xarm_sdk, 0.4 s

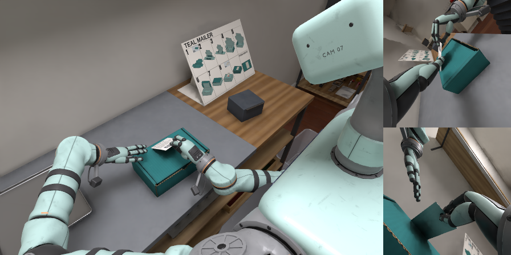R 456 -10 983, 91 -2 -42, 42 12 90, 0, tips 14 36 104, 17 43 105, 2 42 106. L 521 146 945, 10 -11 -99, 2 99 -11, 25, tips 47 -87 62, 22 -120 83, 4 -129 86. Base. Camera 23 332 1575, 52 -51 -68, -70 -71 0
right.set_servo_cartesian([456.5, -9.6, 983.4, 114.9, 6.7, 91.6])
right.set_gripper_position(0)
right.move_thumb(13.6, 35.5, 103.5)
right.move_index(17.4, 43.0, 105.0)
right.move_middle(2.4, 41.5, 105.6)
left.set_servo_cartesian([520.6, 145.9, 945.4, -173.6, 5.9, 179.5])
left.set_gripper_position(258)
left.move_thumb(46.9, -87.1, 62.4)
left.move_index(22.1, -119.9, 82.5)
left.move_middle(3.9, -128.6, 86.1)
base.move(0.0, 0.0, 0.0)

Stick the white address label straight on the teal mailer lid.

right.set_servo_cartesian([450.3, -8.9, 975.2, 115.0, 6.7, 91.6])
right.move_thumb(14.9, 58.4, 91.6)
right.move_index(16.0, 27.8, 97.7)
right.move_middle(3.8, 37.3, 103.4)
left.set_servo_cartesian([534.7, 130.8, 950.1, -173.7, 5.3, 180.1])
left.set_gripper_position(245)
left.move_thumb(46.5, -87.1, 62.4)
left.move_index(22.0, -118.5, 83.1)
left.move_middle(3.9, -128.4, 86.3)
